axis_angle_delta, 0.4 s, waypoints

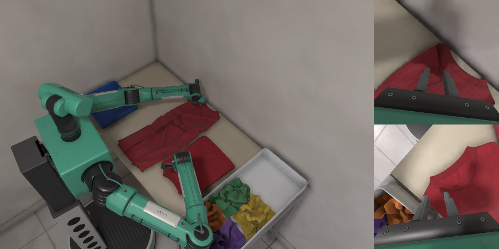R 426 -260 131, 0 0 -100, 43 90 0, 34. L 842 196 42, 30 23 -93, 61 -79 0, 30. Base. Camera 31 -879 1543, 34 51 -79, 83 -56 0

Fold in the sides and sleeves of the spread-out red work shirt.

right position: 0.0 0.0 0.0
left position: -0.1 0.0 -2.1
base: 0.0 0.0 0.0
